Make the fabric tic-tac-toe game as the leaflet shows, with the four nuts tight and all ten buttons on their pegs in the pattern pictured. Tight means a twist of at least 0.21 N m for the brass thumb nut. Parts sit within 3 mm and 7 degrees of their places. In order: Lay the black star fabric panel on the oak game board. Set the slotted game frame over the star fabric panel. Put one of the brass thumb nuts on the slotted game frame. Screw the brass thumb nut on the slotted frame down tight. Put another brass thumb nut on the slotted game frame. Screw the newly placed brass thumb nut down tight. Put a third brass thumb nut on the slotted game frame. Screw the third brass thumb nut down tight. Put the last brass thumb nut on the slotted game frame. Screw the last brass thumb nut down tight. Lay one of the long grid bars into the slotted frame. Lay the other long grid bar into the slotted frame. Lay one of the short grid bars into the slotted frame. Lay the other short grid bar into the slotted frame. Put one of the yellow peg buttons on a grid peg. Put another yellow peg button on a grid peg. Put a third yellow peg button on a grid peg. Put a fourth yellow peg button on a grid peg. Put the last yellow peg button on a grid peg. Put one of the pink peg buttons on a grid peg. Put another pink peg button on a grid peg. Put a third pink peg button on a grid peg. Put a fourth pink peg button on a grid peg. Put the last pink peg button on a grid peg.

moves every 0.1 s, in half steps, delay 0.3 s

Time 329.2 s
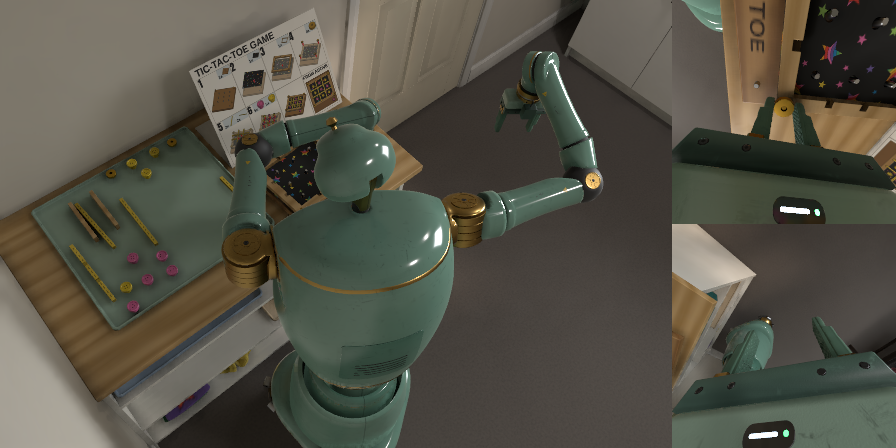C558 R632800517500600500600500506075e657778457 L529835508499600502440498580027e462789481

L500500498500528500500
L500500498500528500500
L500500500500528500500
L500500498500528502500
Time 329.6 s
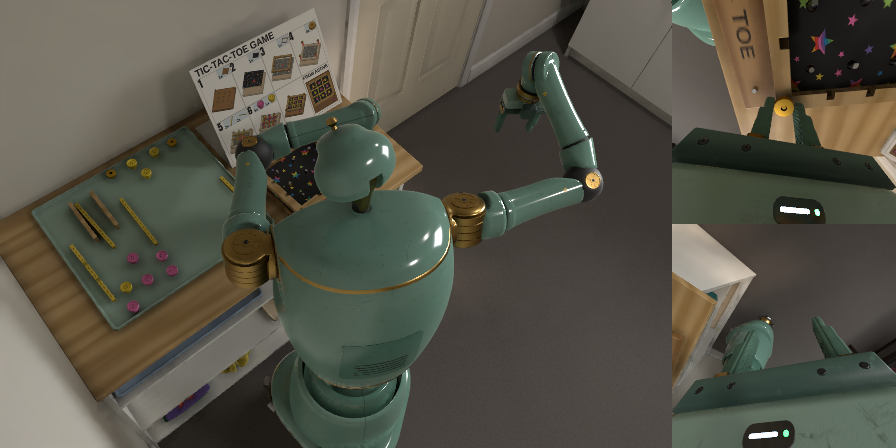C558 R631800517500600500600500506075e657778457 L529835508499600501457498590027e462791481

L498500498500526502500
L500498500500538500500
L500498500500560500500
L500500498500574502506
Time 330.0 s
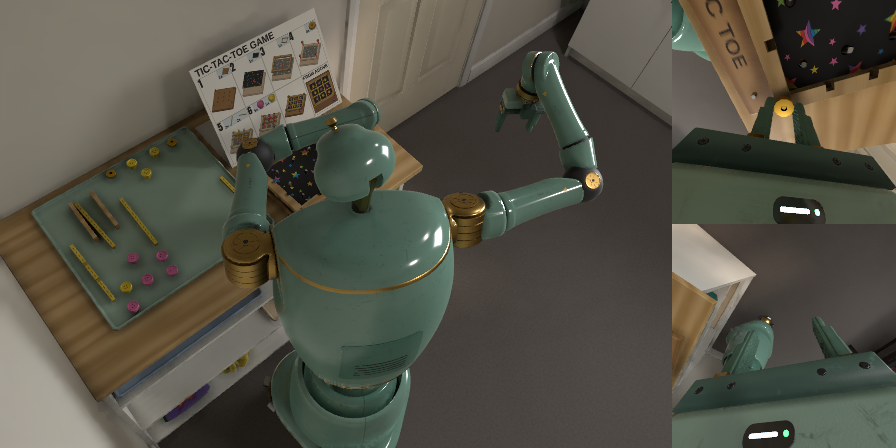C558 R631800517500600500600500506075e657778457 L529835508499600502477498597026e463792481

L500500498500564502506
L500500498500534500506
hold
hold
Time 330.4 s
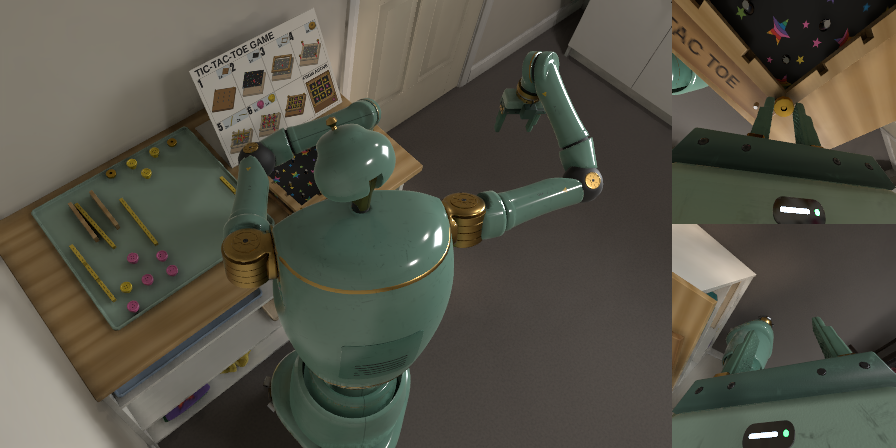C558 R631800517500600500600500506075e657778457 L529835508499600502519498598027e464796480

hold
hold
L500500498500500500514e496486504
L500500498500500500513
hold
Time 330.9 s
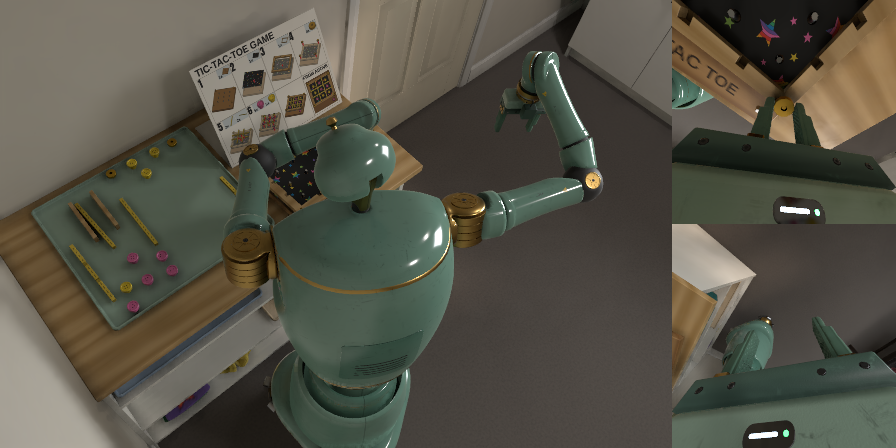C558 R632800517500600500600500506075e657778457 L529835508499600502528498596027e464797480

L498498500
hold
hold
hold
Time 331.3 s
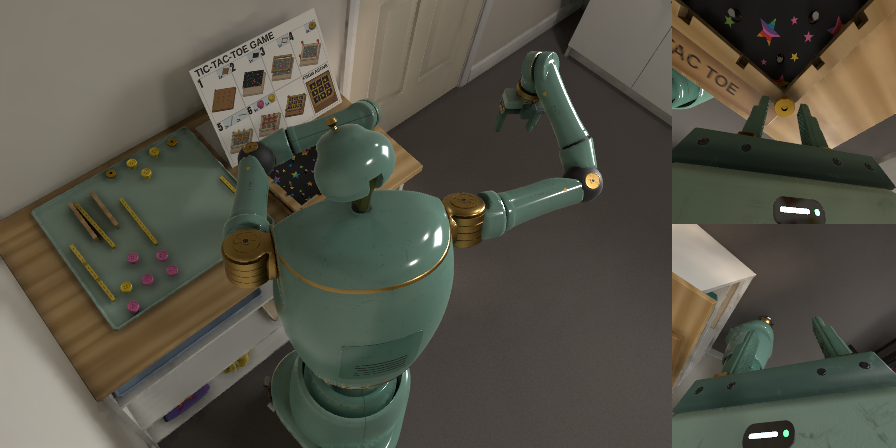C558 R632800517500600500600500506075e657778457 L529835508499600502528498596040e463795480

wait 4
L500498498500498500500
L500498498500496500500
L500498500500492500500
L500500500500486500500
L500500500500480500500
L500498498500476500500
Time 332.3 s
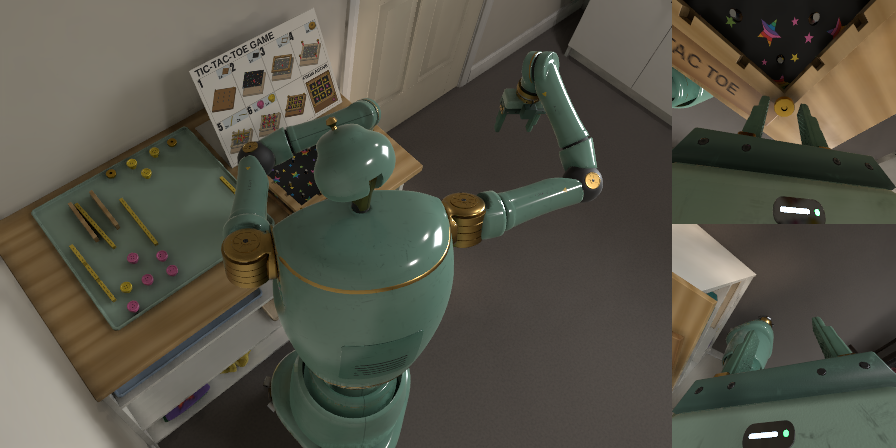C558 R631800517500600500600500506075e657778457 L529835508499600502526498596040e463795480

L498498498500472500500
L498500500500468500500
L500502500500466498500
L500500500500466498500
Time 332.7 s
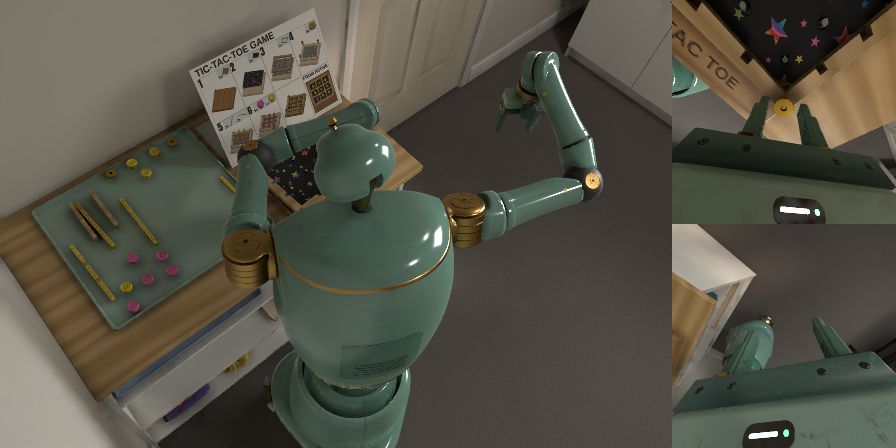C558 R631800517500600500600500506075e657778457 L529835508499600502513498599040e463794480

L500500500500466500500
L500502500498466500500
L502502498498468500500
L500500500500468500500
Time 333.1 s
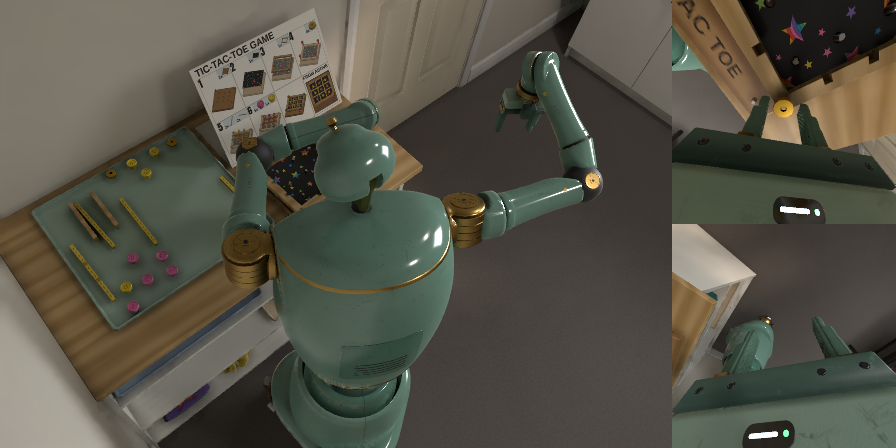C558 R631800517500600500600500506075e657778457 L528835508499600501489498599040e462792481

L500498500500466500500
L500498500500466498500
L500500498500466498500
L500502498500466500500
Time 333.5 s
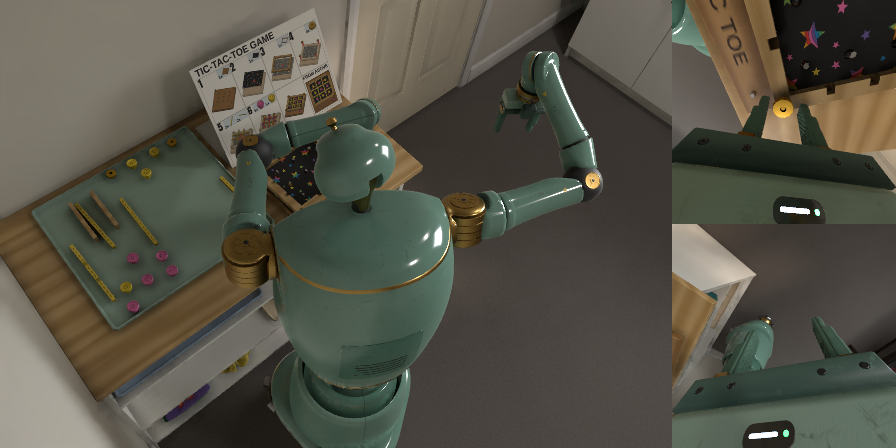C558 R631800517500600500600500506075e657778457 L529836508499600500465499594040e463789481

L500500498500466500500
L500500498500466500500
L500500498500468500500
L500498498500472500500
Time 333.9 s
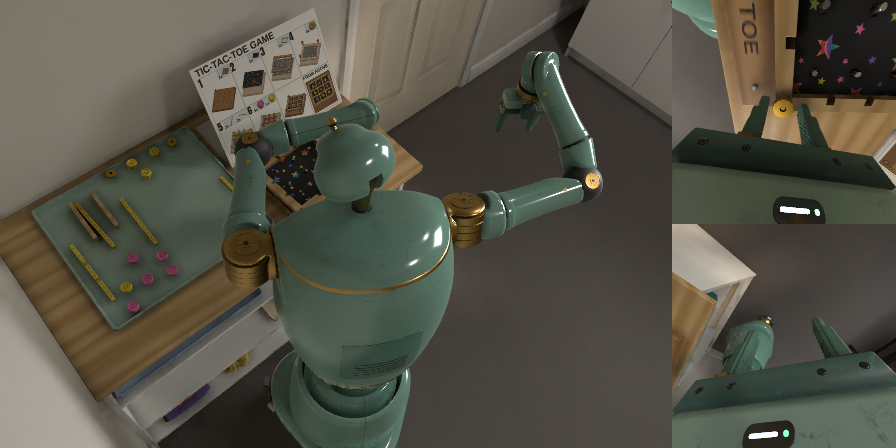C558 R631800517500600500600500506075e657778457 L529836508499600500443500582040e462787481

L500498498500476500500
L500500498500480500500
L500500500500484500500
L500498500500490500500
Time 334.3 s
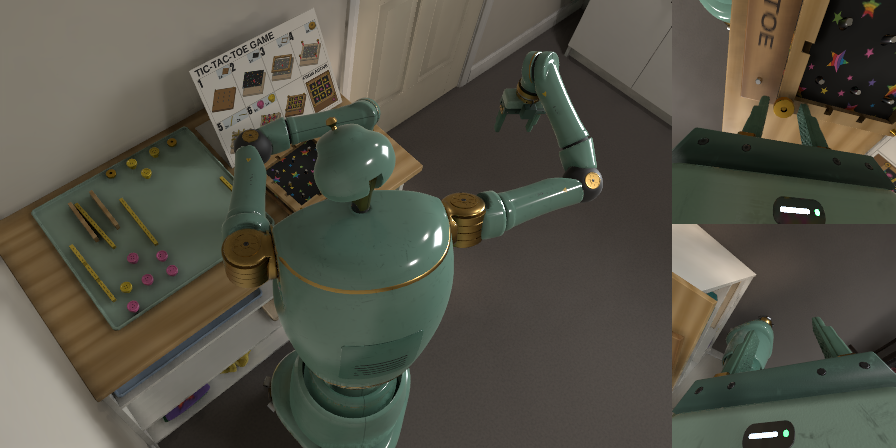C558 R631800517500600500600500506075e657778457 L529836508499600500425500566040e462785481

L500498500500494498500
hold
hold
hold
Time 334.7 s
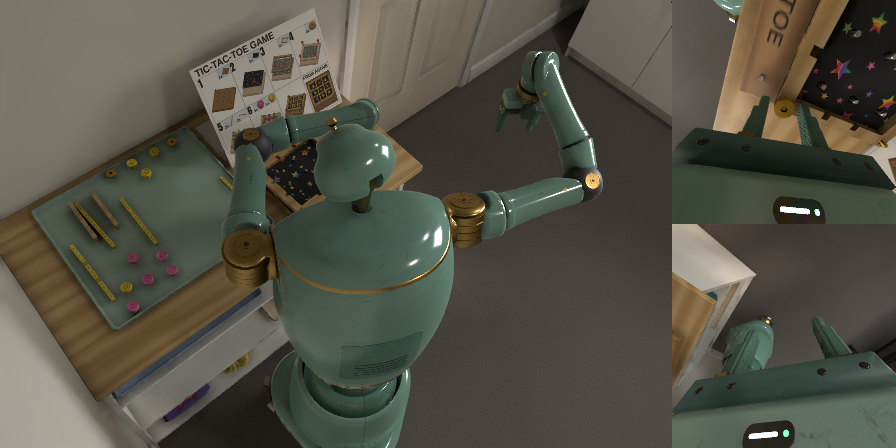C558 R631800517500600500600500506075e657778457 L529836508499600500418500557040e462784481

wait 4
L498502498
L498504496500500500460
hold
hold
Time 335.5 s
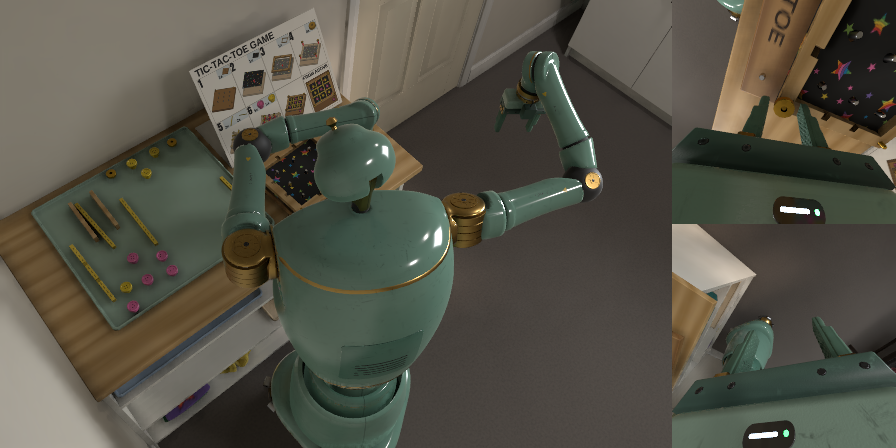C558 R632800517500600500600500506075e657778457 L529836508500600500417500556040e461784481

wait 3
L498500498500502500500
L498500498500504500500
L498500498500504500500
L498498500500504500500
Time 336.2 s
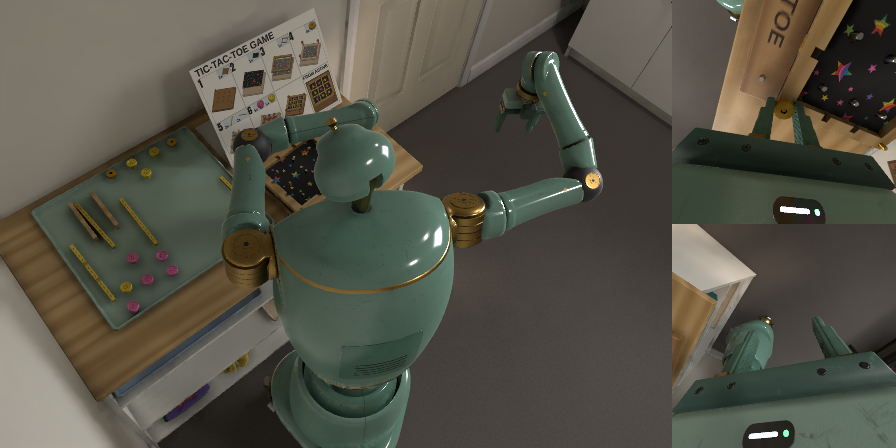C558 R632800517500600500600500506075e657778457 L529837508500600500417500556025e461785481

hold
L498500500500502500500
L500500500500504500500
L500500500500506500500
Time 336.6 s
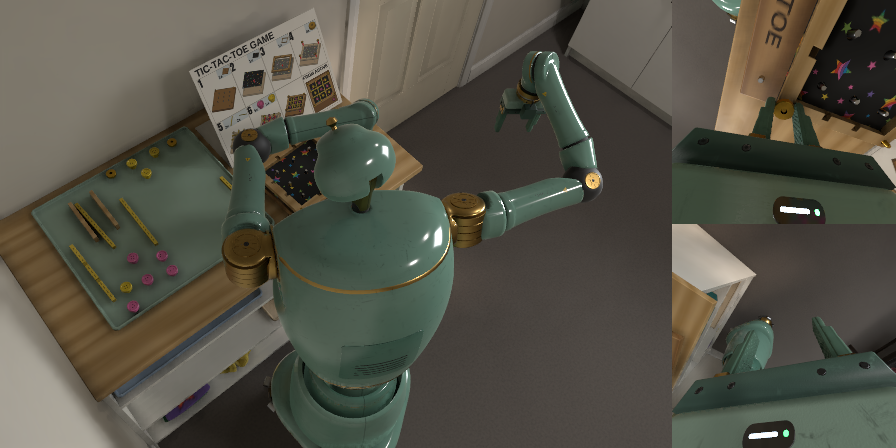C558 R632800517500600500600500506075e657778457 L529837508500600500419500559025e461785481

L498500500500506500500
hold
L498498500500506502500
hold
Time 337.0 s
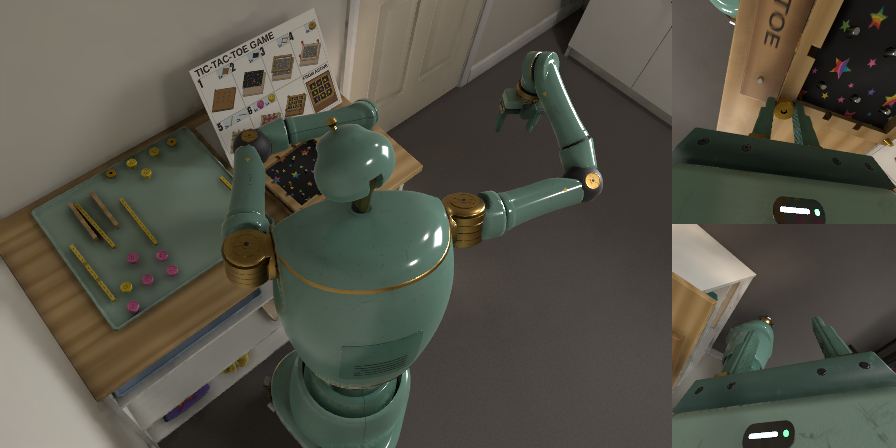C558 R631800517500600500600500506075e657778457 L529837508500600500421500561025e461785481

L498498500502506500500
hold
hold
L500498498500500500500
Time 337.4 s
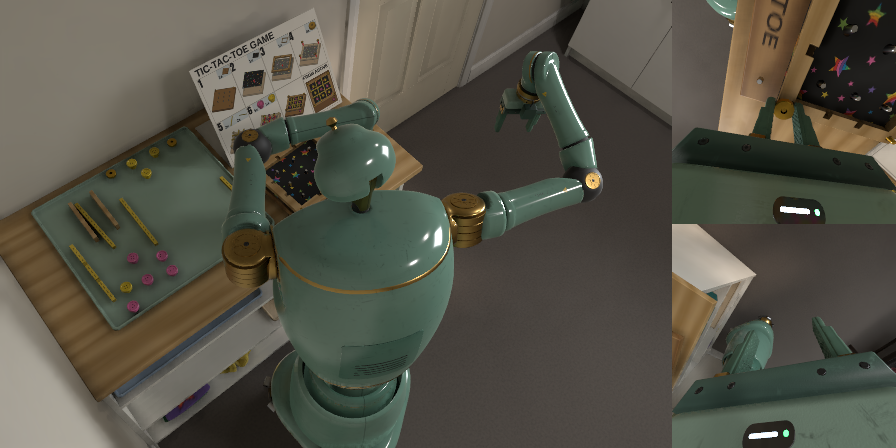C558 R632800517500600500600500506075e657778457 L529837508500600499423500563025e461785481

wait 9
L498500500
L498500500500502500500
L498500500500504500500
hold
L498500498500506500500
L500500500500500500500
hold
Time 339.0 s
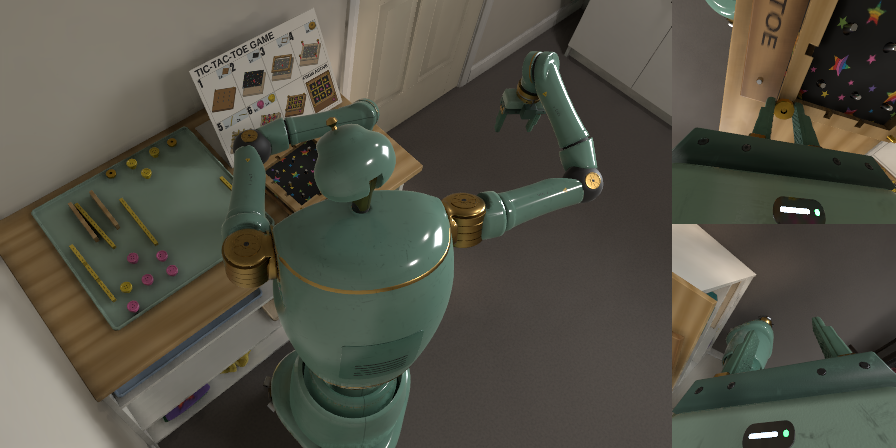C558 R632800517500600500600500506075e657778457 L529837508500600500423500564025e461786481

hold
hold
hold
hold
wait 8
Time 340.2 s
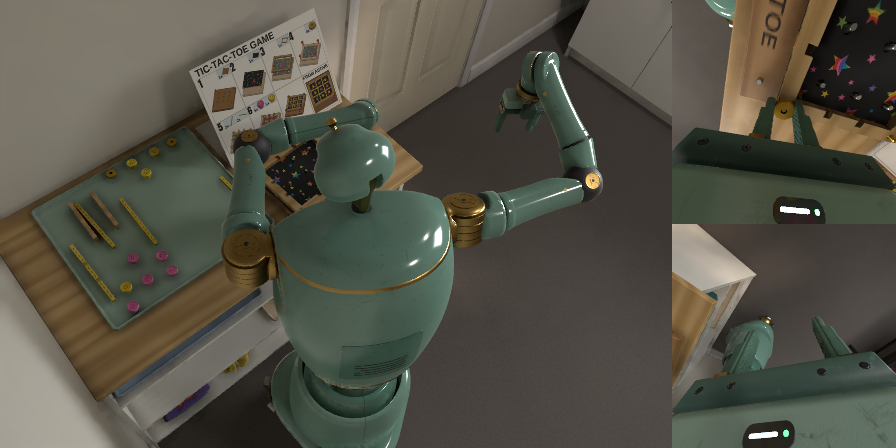C558 R631800517500600500600500506075e657778457 L529837508500600499423500564025e461786481

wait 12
L498500500500502500500
L498498500500504500500
L498498500500506500500
hold
L498498500500506500500
hold
hold
hold
